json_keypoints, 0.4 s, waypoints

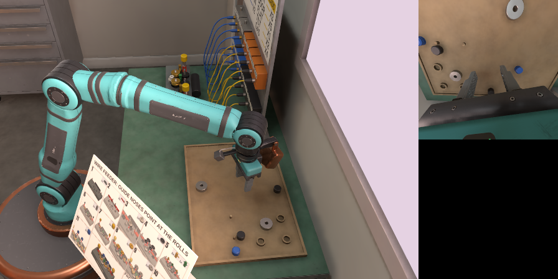R 622 -507 106, 0 1 -100, 7 100 1, 52. Base. Camera 192 -1101 1018, 32 63 -71, 90 -44 2
{"arm": {"points": [621.8, -508.0, 225.5, 619.8, -542.7, 105.2, 624.9, -471.3, 105.8]}, "base": [0.0, 0.0, 0.000]}

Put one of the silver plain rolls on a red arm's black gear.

{"arm": {"points": [640.4, -609.0, 211.5, 646.9, -644.1, 91.4, 633.7, -573.7, 91.5]}, "base": [0.0, 0.1, 0.000]}
